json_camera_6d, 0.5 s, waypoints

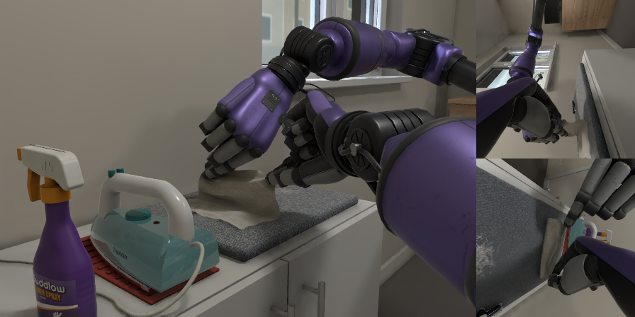R -58 20 956, -68 55 49, -20 51 -84, 0, tips 26 71 218, 30 92 221, 11 78 110, -18 75 98, -39 73 89. L 80 28 826, -64 35 68, -46 54 -71, 0, tips 26 -70 216, 30 -92 217, 11 -79 110, -18 -75 98, -39 -73 89. Camera 1112, -1 -98 -20
{"right": {"position": [-0.058, 0.020, 0.956], "rotation": [0.711, 0.662, 0.238, -0.197, 0.512, -0.836], "gripper": 0.000, "thumb": [0.026, 0.071, 0.218], "index": [0.030, 0.092, 0.221], "middle": [0.011, 0.078, 0.110], "ring": [-0.018, 0.075, 0.098], "little": [-0.039, 0.073, 0.089]}, "left": {"position": [0.080, 0.028, 0.826], "rotation": [0.618, 0.765, 0.183, -0.457, 0.539, -0.708], "gripper": 0.000, "thumb": [0.026, -0.070, 0.216], "index": [0.030, -0.092, 0.217], "middle": [0.011, -0.079, 0.110], "ring": [-0.018, -0.075, 0.098], "little": [-0.039, -0.073, 0.089]}}

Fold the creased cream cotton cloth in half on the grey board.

{"right": {"position": [-0.048, 0.026, 0.970], "rotation": [0.692, 0.688, 0.219, -0.207, 0.480, -0.853], "gripper": 0.000, "thumb": [0.029, 0.100, 0.206], "index": [0.034, 0.061, 0.208], "middle": [0.011, 0.079, 0.110], "ring": [-0.018, 0.075, 0.098], "little": [-0.037, 0.072, 0.090]}, "left": {"position": [0.093, 0.032, 0.839], "rotation": [0.585, 0.796, 0.153, -0.478, 0.491, -0.729], "gripper": 0.000, "thumb": [0.029, -0.092, 0.208], "index": [0.033, -0.073, 0.209], "middle": [0.011, -0.078, 0.110], "ring": [-0.018, -0.075, 0.097], "little": [-0.037, -0.073, 0.090]}}
